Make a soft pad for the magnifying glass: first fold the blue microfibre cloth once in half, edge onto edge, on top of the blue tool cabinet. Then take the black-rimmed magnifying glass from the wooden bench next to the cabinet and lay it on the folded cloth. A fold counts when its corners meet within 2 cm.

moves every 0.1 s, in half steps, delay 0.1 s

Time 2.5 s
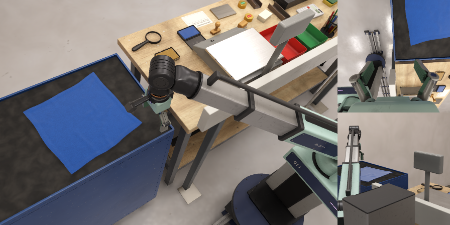C556 R516711388500600499445501584096e539663386

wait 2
R500502500e499502498
Re500500500
Re502498499
Re502496499
Re502496499
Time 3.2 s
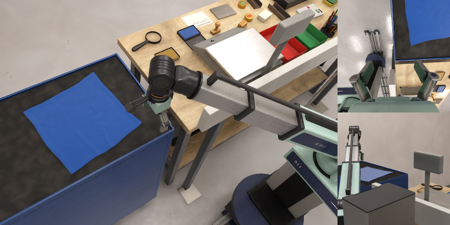C556 R516711388500600499445501584096e539663386

Re502494499
Re503494501
Re503494501
Re502494499
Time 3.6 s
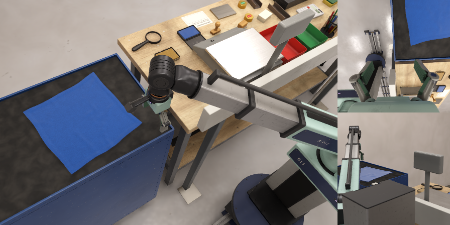C556 R516711388500600499445501584096e539661386

Re503494501
Re502494499
Re503494501
Re503494501
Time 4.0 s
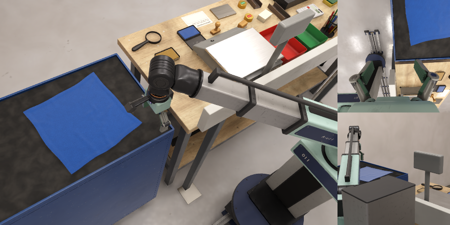C556 R516711388500600499445501584096e539661386

R500498500e502494499
Re502494499
R500498500
hold
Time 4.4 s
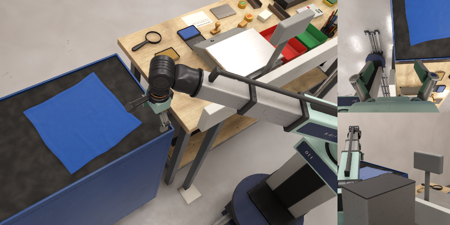C556 R516711388500600499445501584096e540660386

hold
hold
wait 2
R503500501 B501500500
R504500503 B502500500
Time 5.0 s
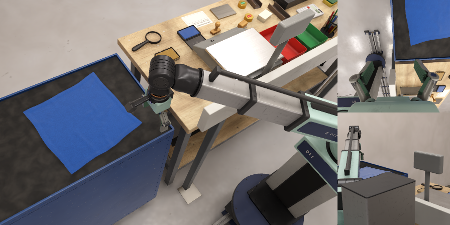C556 R516711388500600499445501584096e540660386

R506500504 B503500500
R506500504 B504500500
R509500505 B504500500
R510500506 B504500500
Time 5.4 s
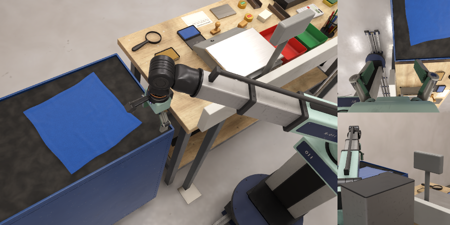C556 R516711388500600499445501584096e539660386

R511500508 B505500500
R512498510 B506500500
R512500510 B507500500
R514500511 B508501500
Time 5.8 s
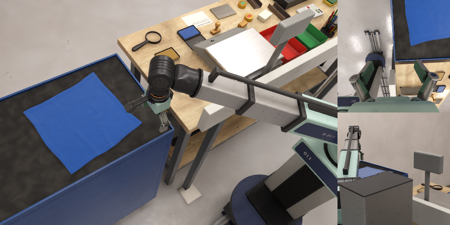C556 R515711388500600499445501584096e539660386

R517500512 B508501500
R519500511 B508500500
R518500514 B509500500
R520500515 B510500500
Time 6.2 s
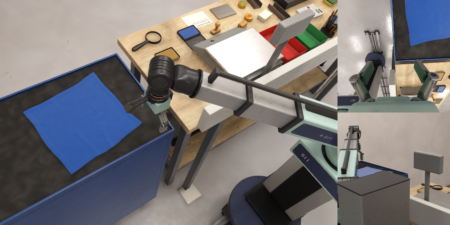C556 R515711388500600499445501584096e539660385

R521500512 B511500500
R523500515 B511500500
R526500516 B511500500
R526500516 B512501500
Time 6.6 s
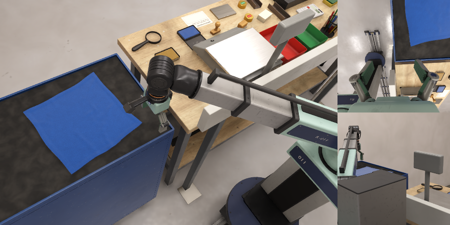C556 R515711387500600499445501584096e539660385

R525500519 B513501499
R527500518 B513500499
R526500521 B513500500
R530500521 B514500500
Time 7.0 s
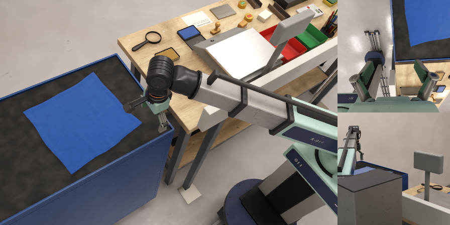C556 R515711388500600499446501584096e538660385

R531500518 B515500500
R530500521 B515501500
R533500522 B515501500
R533498522 B516500500
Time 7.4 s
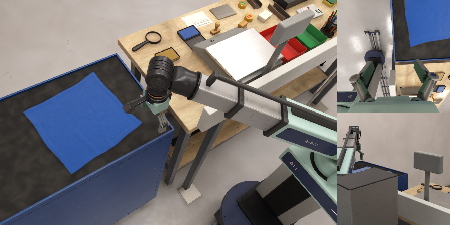C556 R515711387500600499446501584096e538660384

R532500525 B516500500
R533500522 B516501500
R536500523 B516501500
R536500525 B517500500
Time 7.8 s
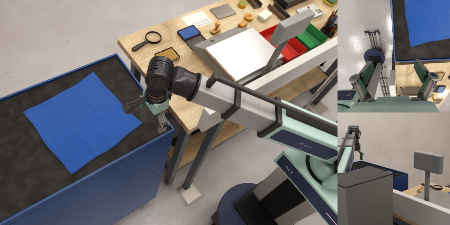C556 R514711387500600499446501584096e538660383

R535502525 B517500500
R536500525 B518501500
R538500524 B518501500
R537500526 B518500500
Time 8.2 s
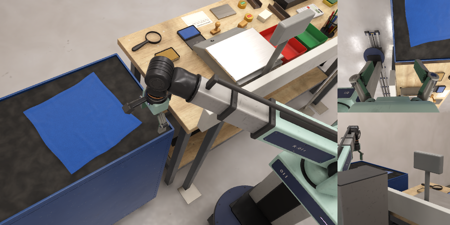C556 R514711386500600499446501584096e537661382

R535500527 B517500499
R537500526 B517500499
R538500524 B518500500
R537500526 B518501500
